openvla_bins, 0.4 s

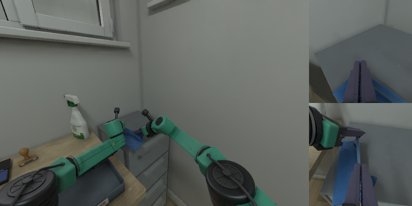R -106 161 661, -65 29 70, 66 -26 71, 2. L -218 133 737, -16 11 98, 98 -7 17, 2. Camera 1324, 0 -94 -34

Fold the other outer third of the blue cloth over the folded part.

116 147 119 124 110 118 0 112 148 114 100 96 107 8
